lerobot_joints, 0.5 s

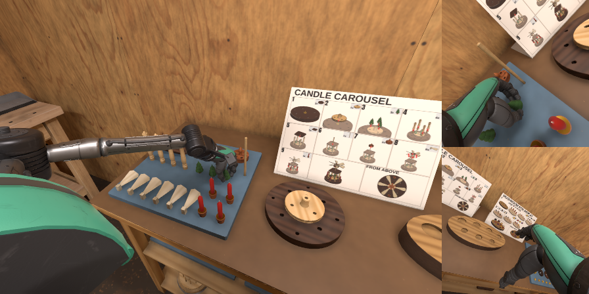R joints 110 113 -75 130 -92 67 -161, 382 -415 332, 25 0 -97, 97 0 25, 96, tips 15 -12 123, 21 106 124, 4 106 125, -13 107 122, -28 104 102. L joints 54 78 -66 108 54 -46 39, 502 349 38, 0 0 -100, -100 4 0, 20, tips 15 -30 124, 23 -64 125, 6 -65 125, -10 -42 57, -22 -41 52. Torso joints 288. Base. Head 36 32. Camera 108 53 509, 64 50 -58, 59 -80 -5
{"right_j1.pos": 109.6, "right_j2.pos": 112.8, "right_j3.pos": -74.6, "right_j4.pos": 129.8, "right_j5.pos": -91.6, "right_j6.pos": 66.9, "right_j7.pos": -161.0, "right_grip.pos": 100, "right_thumb_x.pos": 15.0, "right_thumb_y.pos": -12.0, "right_thumb_z.pos": 123.1, "right_index_x.pos": 21.1, "right_index_y.pos": 105.6, "right_index_z.pos": 124.2, "right_middle_x.pos": 4.0, "right_middle_y.pos": 106.2, "right_middle_z.pos": 125.3, "right_ring_x.pos": -12.5, "right_ring_y.pos": 106.7, "right_ring_z.pos": 121.6, "right_little_x.pos": -28.1, "right_little_y.pos": 104.4, "right_little_z.pos": 102.2, "left_j1.pos": 53.9, "left_j2.pos": 78.1, "left_j3.pos": -66.1, "left_j4.pos": 108.3, "left_j5.pos": 53.9, "left_j6.pos": -45.9, "left_j7.pos": 39.3, "left_grip.pos": 21, "left_thumb_x.pos": 15.1, "left_thumb_y.pos": -29.9, "left_thumb_z.pos": 123.9, "left_index_x.pos": 23.5, "left_index_y.pos": -64.1, "left_index_z.pos": 124.9, "left_middle_x.pos": 5.9, "left_middle_y.pos": -65.4, "left_middle_z.pos": 124.5, "left_ring_x.pos": -9.7, "left_ring_y.pos": -41.5, "left_ring_z.pos": 57.0, "left_little_x.pos": -21.7, "left_little_y.pos": -41.1, "left_little_z.pos": 51.7, "t1.pos": 287.8, "forward.pos": 0.0, "left.pos": 0.0, "turn_left.pos": 0.0, "pan.pos": 36.5, "tilt.pos": 31.9}

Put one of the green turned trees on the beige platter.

{"right_j1.pos": 109.6, "right_j2.pos": 112.8, "right_j3.pos": -74.6, "right_j4.pos": 129.8, "right_j5.pos": -91.6, "right_j6.pos": 66.9, "right_j7.pos": -161.1, "right_grip.pos": 100, "right_thumb_x.pos": 14.9, "right_thumb_y.pos": -11.9, "right_thumb_z.pos": 123.1, "right_index_x.pos": 21.1, "right_index_y.pos": 105.6, "right_index_z.pos": 124.3, "right_middle_x.pos": 3.9, "right_middle_y.pos": 106.2, "right_middle_z.pos": 125.3, "right_ring_x.pos": -12.6, "right_ring_y.pos": 106.7, "right_ring_z.pos": 121.6, "right_little_x.pos": -28.2, "right_little_y.pos": 104.3, "right_little_z.pos": 102.2, "left_j1.pos": 55.8, "left_j2.pos": 79.8, "left_j3.pos": -63.9, "left_j4.pos": 113.1, "left_j5.pos": 55.5, "left_j6.pos": -50.6, "left_j7.pos": 40.4, "left_grip.pos": 5, "left_thumb_x.pos": 16.1, "left_thumb_y.pos": -42.8, "left_thumb_z.pos": 119.9, "left_index_x.pos": 22.4, "left_index_y.pos": -58.0, "left_index_z.pos": 123.0, "left_middle_x.pos": 5.9, "left_middle_y.pos": -60.3, "left_middle_z.pos": 122.6, "left_ring_x.pos": -9.7, "left_ring_y.pos": -42.3, "left_ring_z.pos": 55.6, "left_little_x.pos": -21.6, "left_little_y.pos": -41.7, "left_little_z.pos": 50.5, "t1.pos": 287.8, "forward.pos": -0.1, "left.pos": 0.0, "turn_left.pos": 0.0, "pan.pos": 36.5, "tilt.pos": 31.9}
